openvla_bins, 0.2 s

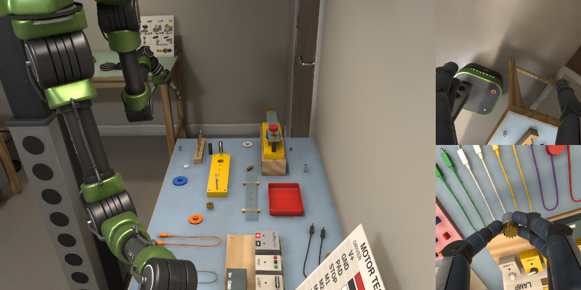R -93 449 672, 4 86 51, 33 -49 81, 14, tips 0 -16 145, 12 13 146, -12 17 147. L -257 -214 1820, 5 86 51, 96 -17 20, 126, tips 0 75 145, 12 -74 147, -12 -74 147. Base. Camera 851, -5 -86 -51

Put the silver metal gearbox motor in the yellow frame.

145 110 152 127 116 119 0 128 128 128 128 128 128 128 128 128 128 128 128 128 128 128 255 128 128 128 128 128 128 128 128 128 128 128 128
